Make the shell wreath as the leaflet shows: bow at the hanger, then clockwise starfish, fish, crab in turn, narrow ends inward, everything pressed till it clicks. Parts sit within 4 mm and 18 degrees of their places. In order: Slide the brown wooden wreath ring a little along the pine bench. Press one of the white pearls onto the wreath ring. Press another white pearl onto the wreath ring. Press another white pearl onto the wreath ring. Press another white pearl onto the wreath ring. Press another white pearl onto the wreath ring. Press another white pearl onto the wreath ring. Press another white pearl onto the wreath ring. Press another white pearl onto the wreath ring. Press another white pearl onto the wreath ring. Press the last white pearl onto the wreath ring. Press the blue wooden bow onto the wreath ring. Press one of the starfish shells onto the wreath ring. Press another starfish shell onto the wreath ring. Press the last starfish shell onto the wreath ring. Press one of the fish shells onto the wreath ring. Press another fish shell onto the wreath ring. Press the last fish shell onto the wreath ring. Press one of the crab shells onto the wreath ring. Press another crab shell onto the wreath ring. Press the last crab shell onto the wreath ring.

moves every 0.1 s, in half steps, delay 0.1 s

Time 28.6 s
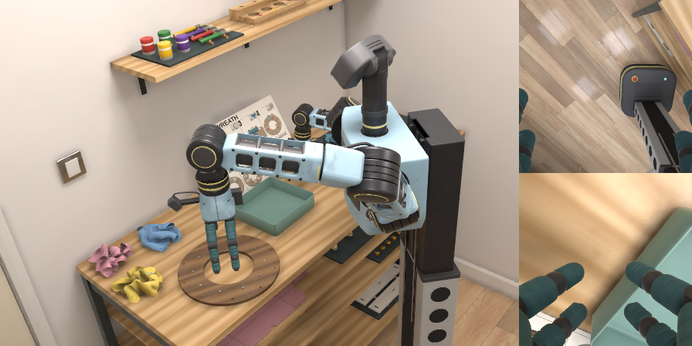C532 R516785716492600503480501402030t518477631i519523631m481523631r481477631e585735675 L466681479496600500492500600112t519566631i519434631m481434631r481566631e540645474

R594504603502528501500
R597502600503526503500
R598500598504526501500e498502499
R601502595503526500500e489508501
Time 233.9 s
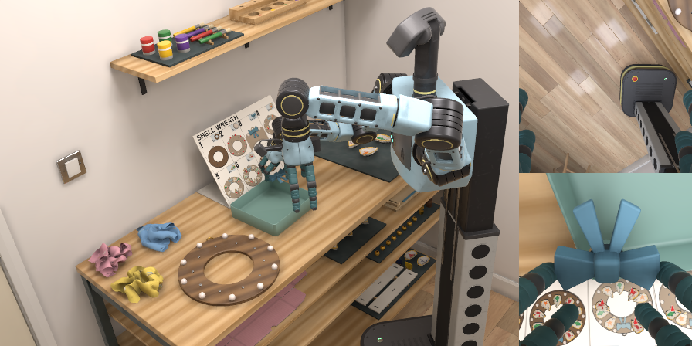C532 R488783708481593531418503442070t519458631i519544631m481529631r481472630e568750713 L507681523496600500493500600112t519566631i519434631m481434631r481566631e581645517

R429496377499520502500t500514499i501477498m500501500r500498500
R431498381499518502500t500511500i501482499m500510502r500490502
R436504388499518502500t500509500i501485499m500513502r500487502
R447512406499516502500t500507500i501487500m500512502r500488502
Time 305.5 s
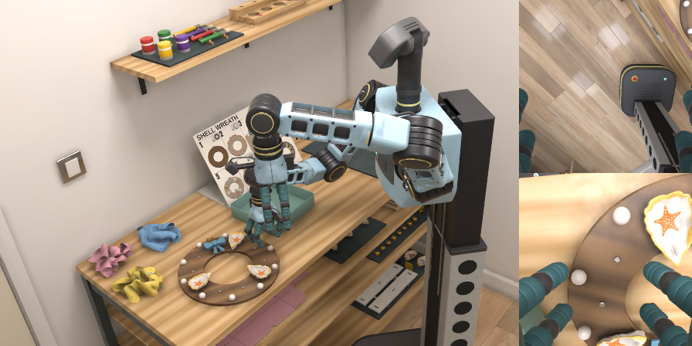C532 R483784620502600499420502440055t519465631i519536631m481536631r481465631e539754666 L492681507496600500494500600112t519566631i519434631m481434631r481566631e566645501

R554498609502544497500e550510588
R556498610502542497500e550502598
R557500614501540498500e551488609
R556500616501540498500e552474621
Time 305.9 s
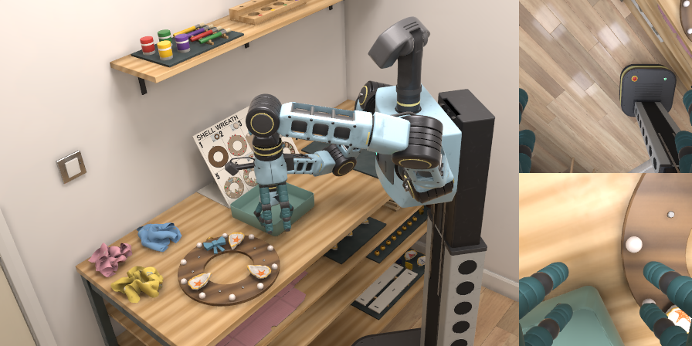C532 R491784638502600499407502463055t519465631i519536631m481536631r481465631e549755682 L492681507496600500494500600112t519566631i519434631m481434631r481566631e566645501

R555500615501538498500e553454629
R557502612501536498500e557436632
R559500613500536497500e561418630
R561500612500534497500e571416613
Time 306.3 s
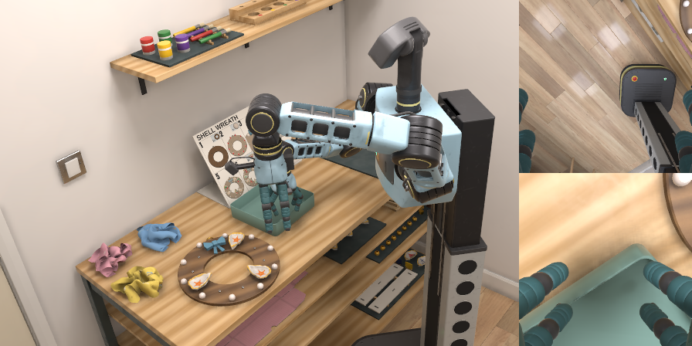C532 R499784654502600499402502482055t519465631i519536631m481536631r481465631e556749699 L492681507496600500494500600112t519566631i519434631m481434631r481566631e566645501

R561498612500532497500
R561498610501530498500
R561500610501528498500
R561500607501524498500e601456527
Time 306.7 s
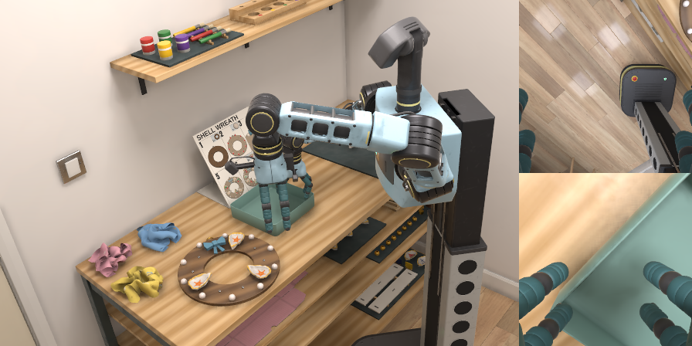C532 R509784672502600498400502501055t519465631i519536631m481536631r481465631e570736716 L492681507496600500494500600112t519566631i519434631m481434631r481566631e566645501

R559500606501522498500
R562498602501522498500
R563498604503520500500
R566498603504518498500e593506464
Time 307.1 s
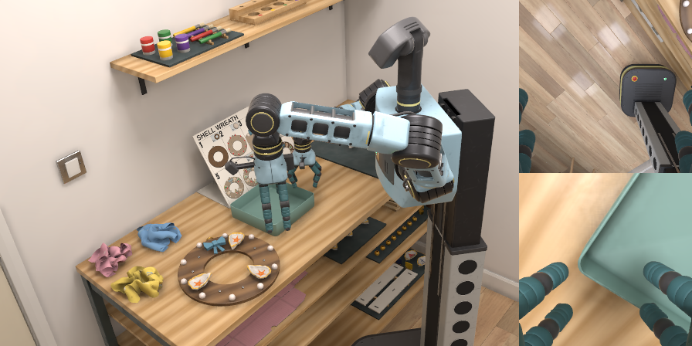C532 R519784692502600496401503516055t519465631i519536631m481536631r481465631e592730718 L492681507496600500494500600112t519566631i519434631m481434631r481566631e566645501

R565500605504516498500
R566500603504514498500
R568500605501512498500
R571498607501510498500e554502464
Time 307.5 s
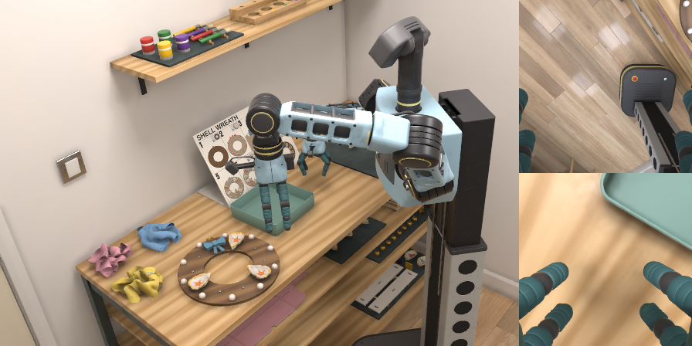C532 R530784709502600497403502525055t519465631i519536631m481536631r481465631e606730711 L492681507496600500494500600112t519566631i519434631m481434631r481566631e566645501

R572498606501508498500e544510461
R573498604e537508466
R574500600503504500500e530502475
R574500600e520510475
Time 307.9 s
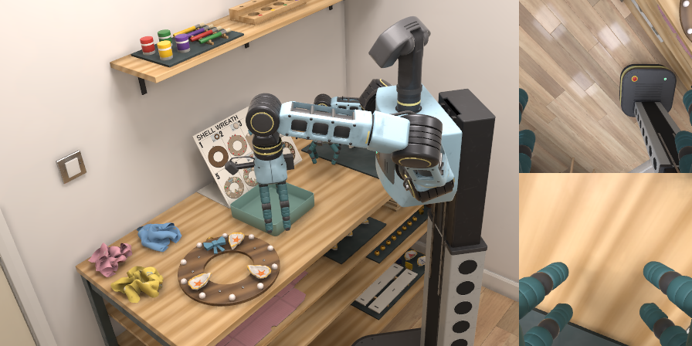C532 R541783727502600497404503529055t519465631i519536631m481536631r481465631e613731706 L492681507496600500494500600112t519566631i519434631m481434631r481566631e566645501

R577502599e513510480
R578504598501500498500
R578504598501498498500e504502495
R578504598501496498500e496506499
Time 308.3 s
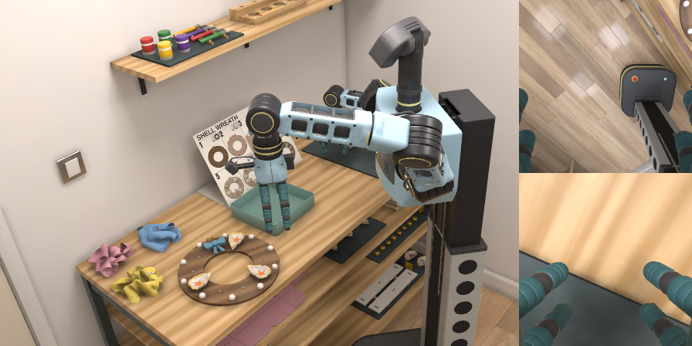C532 R553783744502600497405502530055t519465631i519536631m481536631r481465631e615732703 L492681507496600500494500600112t519566631i519434631m481434631r481566631e566645501

R578502598501496498500
R578504598501494498500
R579506596502494497500
R579504593501492498500e481494521
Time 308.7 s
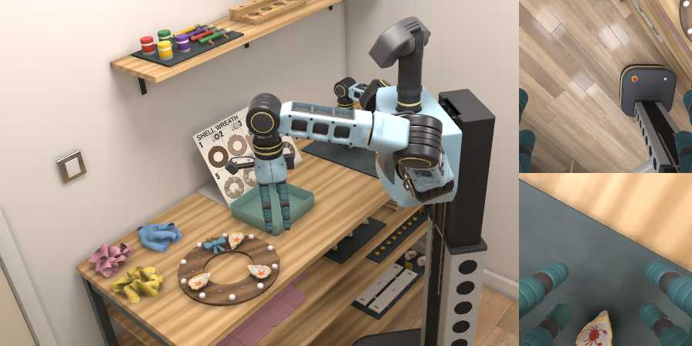C532 R564784759502600497404502528055t519465631i519536631m481536631r481465631e614732705 L492681507496600500494500600112t519566631i519434631m481434631r481566631e566645501

R579502591501492498500e476494524
R577502589503490500500
R576506588503490500500
R567514576501490498500
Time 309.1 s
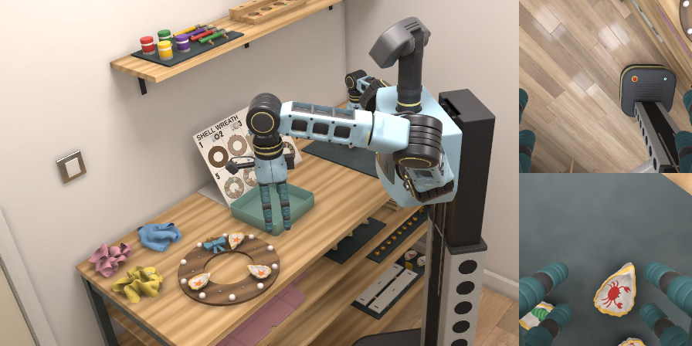C532 R577784775502600497403503523055t519465631i519536631m481536631r481465631e610729709 L492681507496600500494500600112t519566631i519434631m481434631r481566631e566645501

R557520560
R537518537502496497500
hold
hold
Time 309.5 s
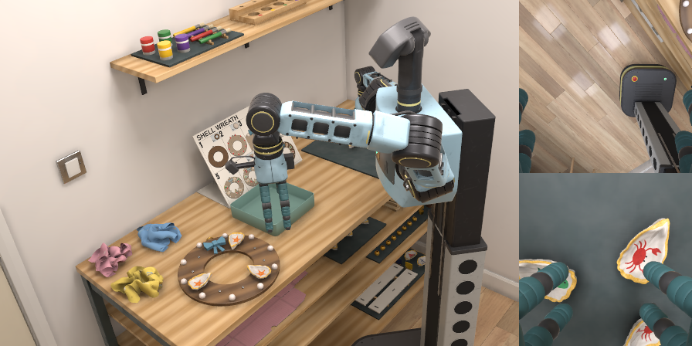C532 R587786788502600497402503518055t519465631i519536631m481536631r481465631e604725716 L492681508496600500494500600112t519566631i519434631m481434631r481566631e566645501

R504502498
hold
hold
B498498500
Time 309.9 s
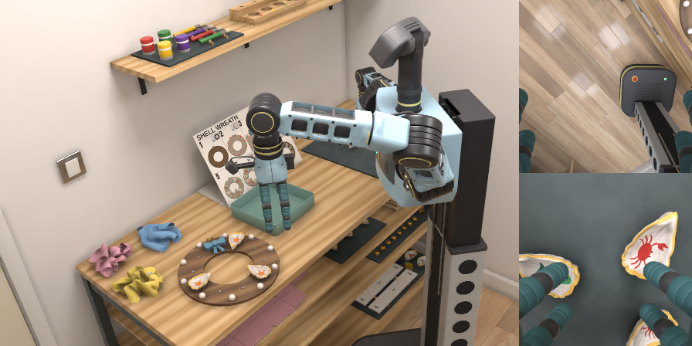C532 R588787788503600498402503518055t519465631i519536631m481536631r481465631e604725716 L492681507496600500494500600112t519566631i519434631m481434631r481566631e566645501

B490491500
B480481500
R508504503499500502500 B469472500
B462465500
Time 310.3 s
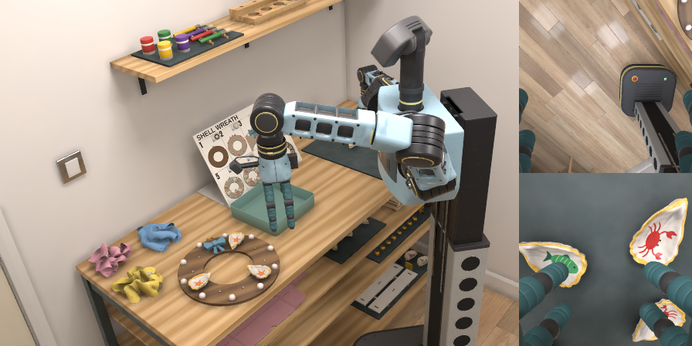C532 R594786794503600499402503518055t519465631i519536631m481536631r481465631e611725723 L498682513496600500494499600112t519566631i519434631m481434631r481566631e573645508

B456460500
B454458500
B454459500
B459462501
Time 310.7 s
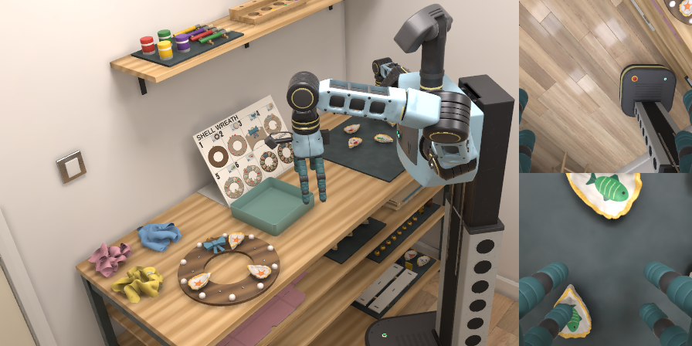C532 R612788814503600498402503518055t519465631i519536631m481536631r481465631e629725741 L517681534496600500494500600112t519566631i519434631m481434631r481566631e590645527

B465468501
B473476500
B483485500
hold
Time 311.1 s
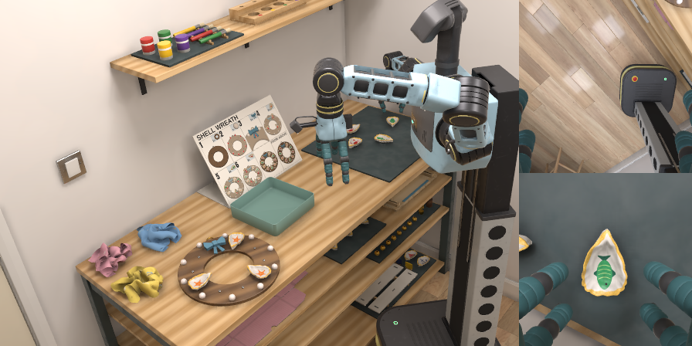C532 R623788826502600498402503518055t519465631i519536631m481536631r481465631e640725753 L529680546495600500494500600112t519566631i519434631m481434631r481566631e601645538

hold
hold
hold
hold
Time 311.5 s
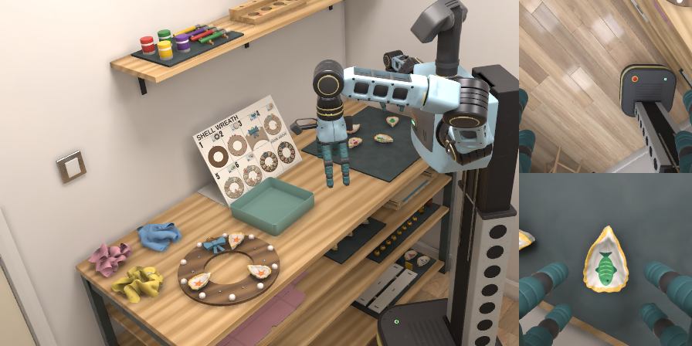C532 R622787825503600498402503518055t519465631i519536631m481536631r481465631e639725753 L527682544496600500494500600112t519566631i519434631m481434631r481566631e601645538

hold
hold
hold
hold
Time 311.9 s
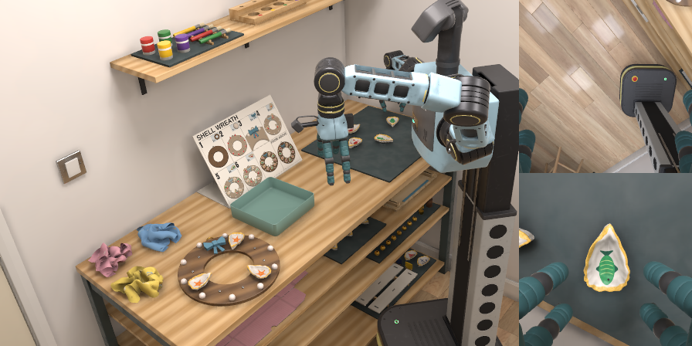C532 R623787826503600498402503518055t519465631i519536631m481536631r481465631e639725753 L528681545496600500494500600112t519566631i519434631m481434631r481566631e601645539

R500518497t500496500i500503500m500503500r500496500
R498542499
R498560499
R498564499
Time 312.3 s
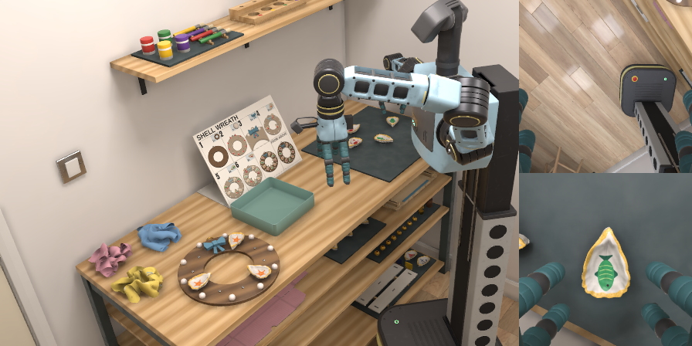C532 R622791826503600498402503518060t519462631i519538631m481538631r481462631e638726753 L527681545496600500494500600112t519566631i519434631m481434631r481566631e601645539

R500556497
R500544497
R502528497
R504516498
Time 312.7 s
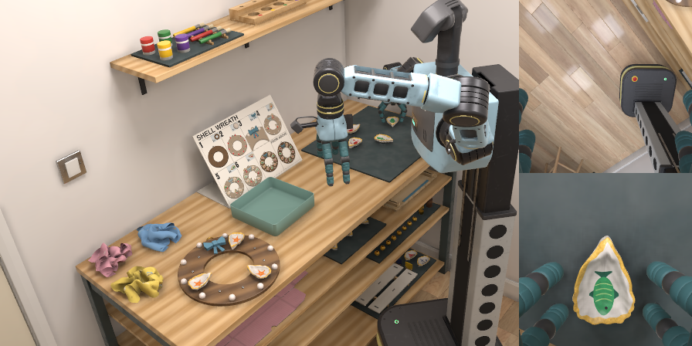C532 R622801826503600498402503518062t519461631i519539631m481538631r481461631e634729754 L527681545496600500494500600112t519566631i519434631m481434631r481566631e601645539

hold
R501502498
R501500498
hold
hold
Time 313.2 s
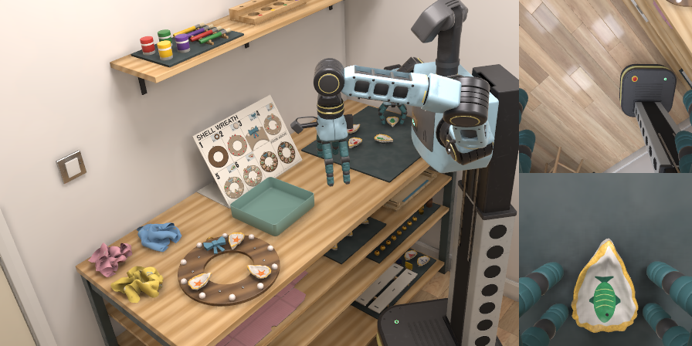C532 R622803825503600498402503518062t519461631i519539631m481539631r481461631e633729754 L527681545496600500494500600112t519566631i519434631m481434631r481566631e601645539

hold
hold
R501498496
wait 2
R502498497
hold
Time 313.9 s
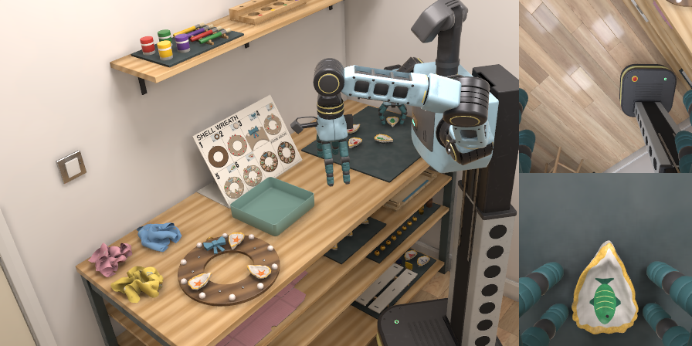C532 R622803825503600498402503518062t519461631i519539631m481539631r481461631e634729753 L527681545496600500494500600112t519566631i519434631m481434631r481566631e601645539

hold
hold
Rt500512500i500488500m500488500r500512500
hold
Rt500512500i500488500m500488500r500512500
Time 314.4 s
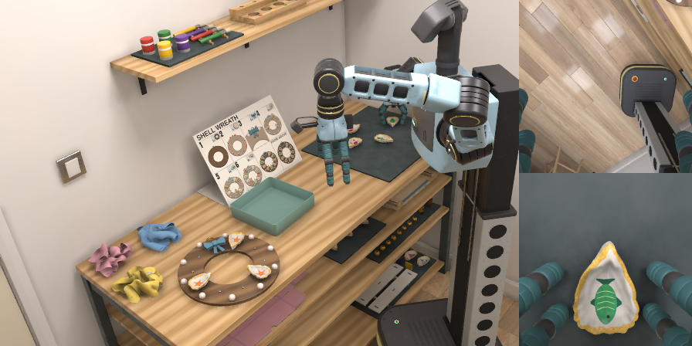C532 R622803825503600498402503518059t519463631i519537631m481537631r481463631e634729753 L527681545496600500494500600112t519566631i519434631m481434631r481566631e601645539

Rt500513500i500488500m500501500r500499500
Rt500501499i500498499m500497499r500503499
Rt500502498i500495498m500492498r500509498
Rm500489498r500510498
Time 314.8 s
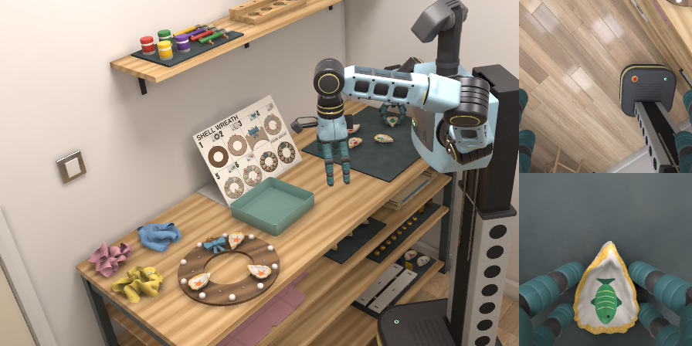C532 R622803825503600498402503518033t519476631i519525631m481533631r481467631e634729753 L527681545496600500494500600112t519566631i519434631m481434631r481566631e601645539

Rt500500499i500499499m500494499r500506499
Ri500499500m500493499r500507499
Rt500501500i500498500r500508499
Rt500502500i500497500m500491499r500509499
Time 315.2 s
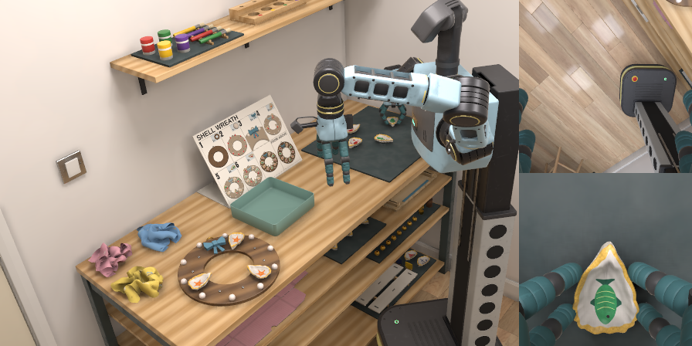C532 R622803825503600498402503518033t519475630i519524630m481532631r481468631e634729753 L527681545496600500494500600112t519566631i519434631m481434631r481566631e601645539

Ri500496499m500490499r500510499
Rt500502500i500495499
Rr500511498
R501494498i500496499
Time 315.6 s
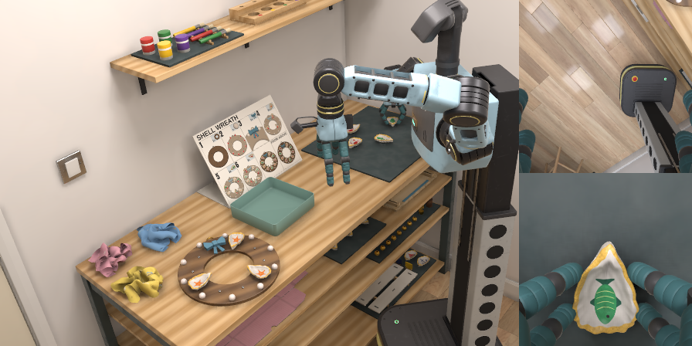C532 R622803825503600498402503518032t519476630i519523630m481531631r481468631e634729753 L527681545496600500494500600112t519566631i519434631m481434631r481566631e601645539

R501478498
R500458497
R493432489500492500500
R483416479500484500500
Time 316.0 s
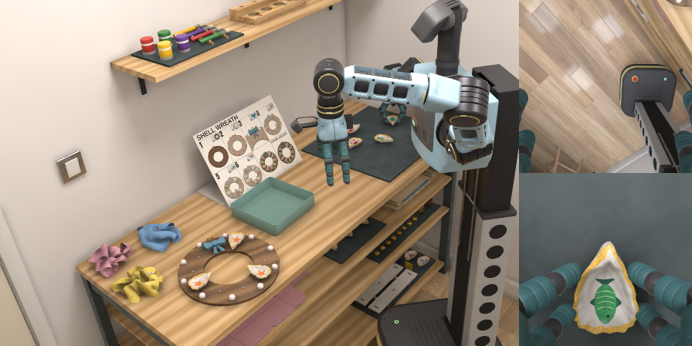C532 R622800825503600498402503518031t519476630i519523630m481531631r481468631e636729753 L527681545496600500494500600112t519566631i519434631m481434631r481566631e601645539

R462416455500474500500e544502474
R442426431499470502500m500490498e537518466
R426448413499466502500e530528460
R415468404499466502500
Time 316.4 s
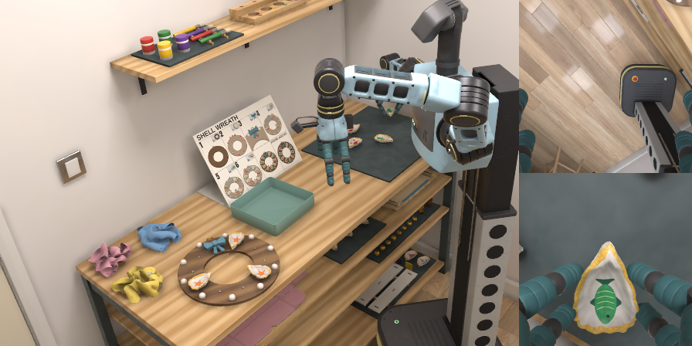C532 R615785818503600499400503504031t519476630i519523630m481531631r481468631e644730747 L528681545496600500494500600112t519566631i519434631m481434631r481566631e601645539

R410488398497466500500
R410498395497466500500
R409502392497464500500
R408500394499464502500
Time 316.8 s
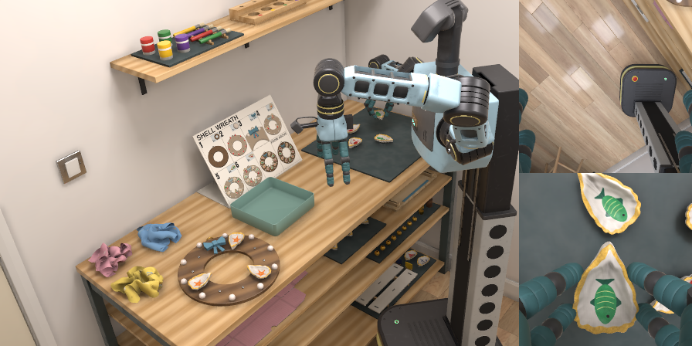C532 R602783803504600500401504486031t519476630i519523630m481531631r481468631e646733743 L527681545496600500494500600112t519566631i519434631m481434631r481566631e601645539

R408498394496464502500
R405496394496466502500e489504507
R405496391496464502500e485498516
R405496391499466502500
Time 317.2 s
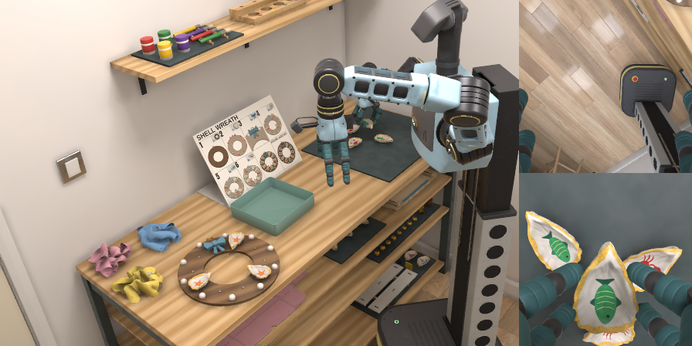C532 R587782786504600501406504466031t519476630i519523630m481531631r481468631e646736741 L527681545496600500494500600112t519566631i519434631m481434631r481566631e601645539

R405498391499464502500
R405498391499464502500
R405498391496464502500
R408496394496466502500
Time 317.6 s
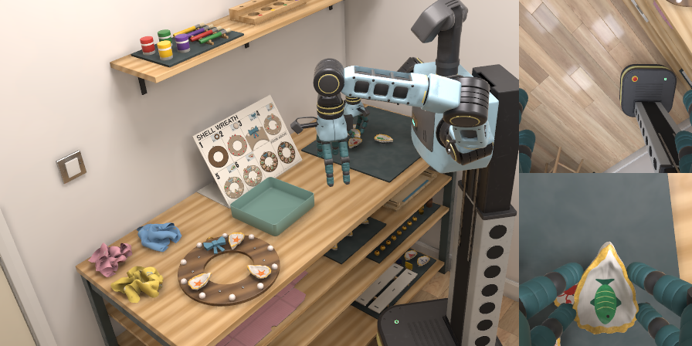C532 R569782766504600502416504445031t519476630i519523630m481531631r481468631e638736747 L527681545496600500494500600112t519566631i519434631m481434631r481566631e601645539

R410496395497466500500
R410496395499466502500
R409500397499464502500
R409502397498464503500
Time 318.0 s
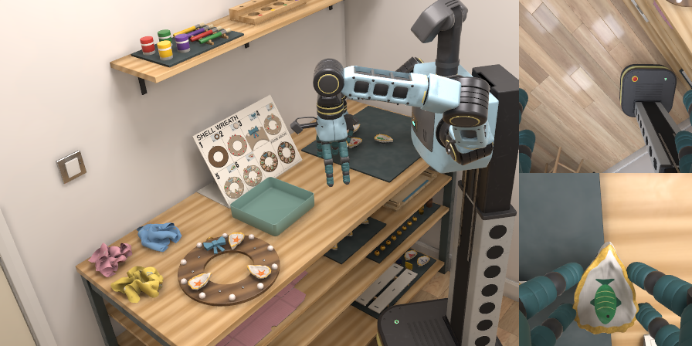C532 R553782749504600502429504430031t519476630i519523630m481531631r481468631e624735753 L527681545496600500494500600112t519566631i519434631m481434631r481566631e601645539

R409502397496464502500
R408502394498466503500
R410498395499466502500e380516481
R409496397499466502500e382530459
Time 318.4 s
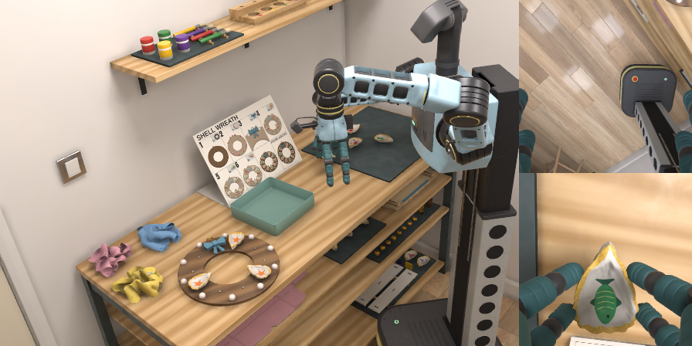C532 R537783732503600503445504417031t519476630i519523630m481531631r481468631e604735754 L527681545496600500494500600112t519566631i519434631m481434631r481566631e601645539

R407496395499464502500i500497499e385536442
R407498395498464503500e387532430
R407498395498464503500
R407498395498464503500
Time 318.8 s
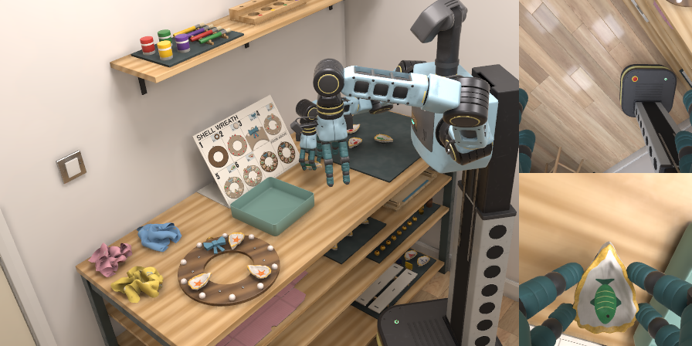C532 R521783715503600503463504407031t519476630i519523630m481531631r481468631e585741743 L527681545496600500494500600112t519566631i519434631m481434631r481566631e602645538

R408500397499464502500
R410502401500466503500t500502499
R424508416500470503500
R441514436500474503500
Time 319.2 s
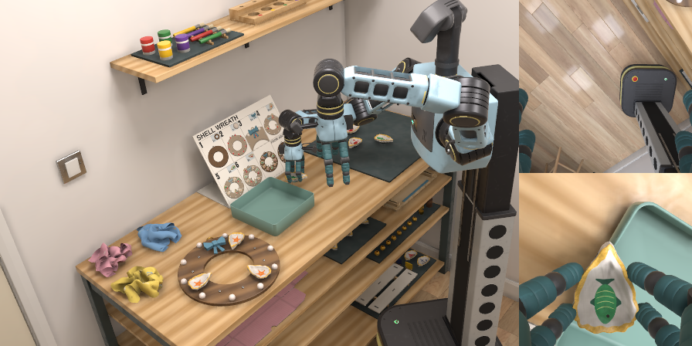C532 R507783700503600503480503402031t519476630i519523630m481531631r481468631e572741733 L527681545496600500494500600112t519566631i519434631m481434631r481566631e602645538

R466512460t500502500
hold
hold
hold
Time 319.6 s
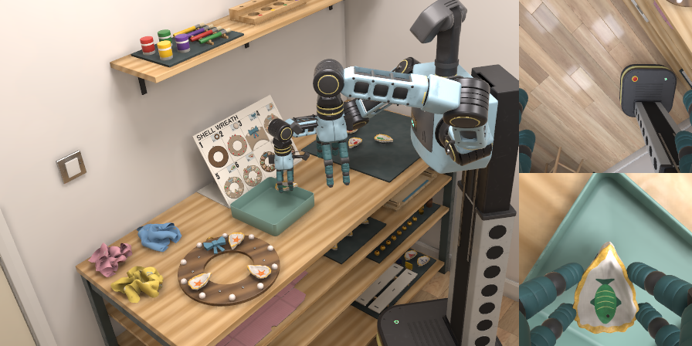C532 R499785691502600503491504400031t519476630i519523630m481531631r481468631e565740724 L527681544496600500494500600112t519566631i519434631m481434631r481566631e602645538

hold
R502498501499500502500
hold
hold
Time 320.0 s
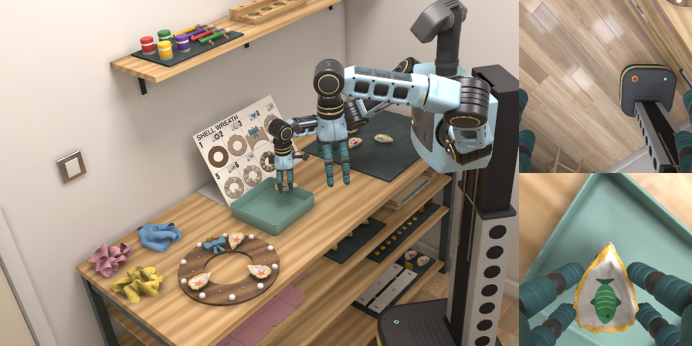C532 R499785691501600503491503400031t519476630i519523630m481531631r481468631e565740724 L527681545496600500494500600112t519566631i519434631m481434631r481566631e602645538

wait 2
R502500501
R500500503
hold
R503500502i500497500
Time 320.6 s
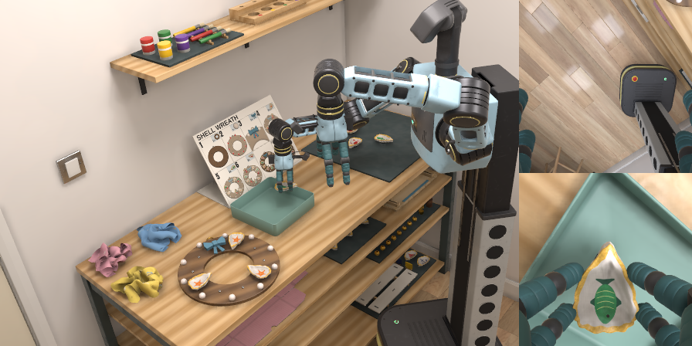C532 R499785691501600503491503400031t519476630i519523630m481531631r481468631e565740725 L527681545496600500494500600112t519566631i519434631m481434631r481566631e602645538

hold
hold
R502498501
hold
B502501500
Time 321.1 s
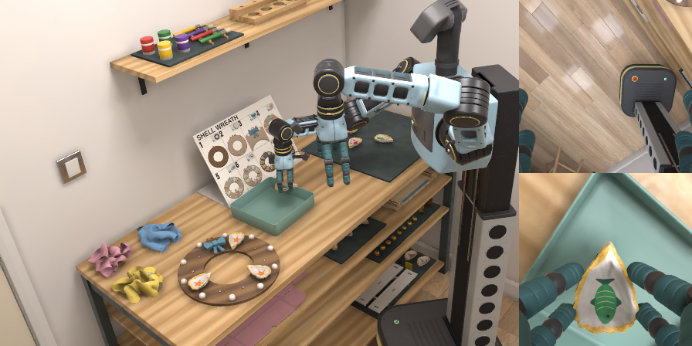C532 R499785691501600503491503400031t519476630i519524630m481531631r481468631e565740725 L527681545496600500494500600112t519566631i519434631m481434631r481566631e602645538

B507506500
B515513500
B523520500
B530526500
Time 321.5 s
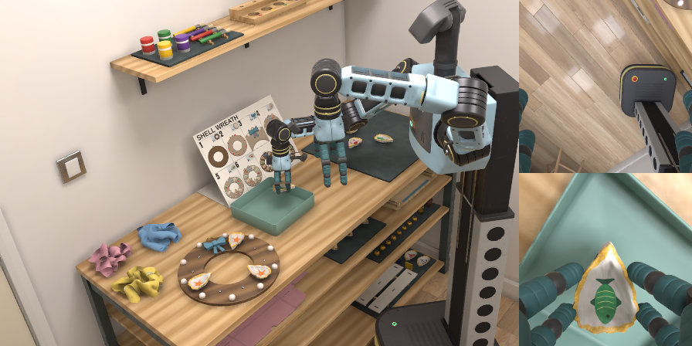C532 R495785689501600502491502400031t519476630i519524630m481531631r481468631e562740722 L524680542495600500494500600112t519566631i519434631m481434631r481566631e599645536

B536531501
B542536501
B547540501
B550543500
